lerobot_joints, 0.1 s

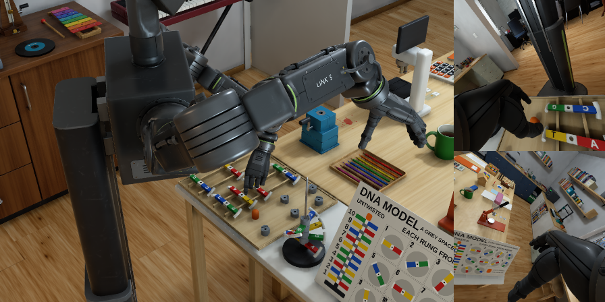R joints -7 126 25 120 102 -57 48, 461 -274 608, 0 0 -100, 100 0 0, 81, tips 13 -10 103, 18 89 104, 3 89 105, -11 90 102, -24 88 86. L joints 26 55 -64 87 96 -71 -96, 304 263 107, -18 8 -98, 42 91 0, 26, tips 13 -12 104, 13 -66 105, 5 -36 62, -8 -33 55, -18 -33 50. Torso joints 900. Base. Camera 28 -1148 1266, 12 80 -58, 98 -18 -4
{"right_j1.pos": -6.9, "right_j2.pos": 126.3, "right_j3.pos": 24.6, "right_j4.pos": 120.3, "right_j5.pos": 102.0, "right_j6.pos": -56.5, "right_j7.pos": 47.9, "right_grip.pos": 100, "right_thumb_x.pos": 12.6, "right_thumb_y.pos": -10.3, "right_thumb_z.pos": 103.3, "right_index_x.pos": 17.7, "right_index_y.pos": 89.0, "right_index_z.pos": 104.3, "right_middle_x.pos": 3.3, "right_middle_y.pos": 89.5, "right_middle_z.pos": 105.3, "right_ring_x.pos": -10.5, "right_ring_y.pos": 89.9, "right_ring_z.pos": 102.2, "right_little_x.pos": -23.7, "right_little_y.pos": 87.8, "right_little_z.pos": 85.8, "left_j1.pos": 25.7, "left_j2.pos": 54.7, "left_j3.pos": -63.9, "left_j4.pos": 87.0, "left_j5.pos": 96.3, "left_j6.pos": -70.6, "left_j7.pos": -95.9, "left_grip.pos": 32, "left_thumb_x.pos": 12.7, "left_thumb_y.pos": -12.5, "left_thumb_z.pos": 104.3, "left_index_x.pos": 12.6, "left_index_y.pos": -66.2, "left_index_z.pos": 105.3, "left_middle_x.pos": 4.8, "left_middle_y.pos": -36.3, "left_middle_z.pos": 61.9, "left_ring_x.pos": -8.0, "left_ring_y.pos": -33.5, "left_ring_z.pos": 55.3, "left_little_x.pos": -17.6, "left_little_y.pos": -33.2, "left_little_z.pos": 50.3, "t1.pos": 900.4, "forward.pos": 0.0, "left.pos": 0.0, "turn_left.pos": 0.0}

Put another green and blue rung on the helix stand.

{"right_j1.pos": -6.9, "right_j2.pos": 126.3, "right_j3.pos": 24.6, "right_j4.pos": 120.3, "right_j5.pos": 102.0, "right_j6.pos": -56.5, "right_j7.pos": 47.8, "right_grip.pos": 100, "right_thumb_x.pos": 12.5, "right_thumb_y.pos": -10.3, "right_thumb_z.pos": 103.3, "right_index_x.pos": 17.8, "right_index_y.pos": 89.0, "right_index_z.pos": 104.3, "right_middle_x.pos": 3.3, "right_middle_y.pos": 89.5, "right_middle_z.pos": 105.3, "right_ring_x.pos": -10.6, "right_ring_y.pos": 89.9, "right_ring_z.pos": 102.2, "right_little_x.pos": -23.7, "right_little_y.pos": 87.8, "right_little_z.pos": 85.8, "left_j1.pos": 21.8, "left_j2.pos": 60.2, "left_j3.pos": -68.0, "left_j4.pos": 87.2, "left_j5.pos": 93.2, "left_j6.pos": -71.5, "left_j7.pos": -116.1, "left_grip.pos": 32, "left_thumb_x.pos": 12.9, "left_thumb_y.pos": -12.6, "left_thumb_z.pos": 104.2, "left_index_x.pos": 12.6, "left_index_y.pos": -66.2, "left_index_z.pos": 105.3, "left_middle_x.pos": 5.3, "left_middle_y.pos": -36.3, "left_middle_z.pos": 61.2, "left_ring_x.pos": -8.1, "left_ring_y.pos": -33.6, "left_ring_z.pos": 54.8, "left_little_x.pos": -17.4, "left_little_y.pos": -33.2, "left_little_z.pos": 50.5, "t1.pos": 900.2, "forward.pos": 0.0, "left.pos": -0.1, "turn_left.pos": 0.0}
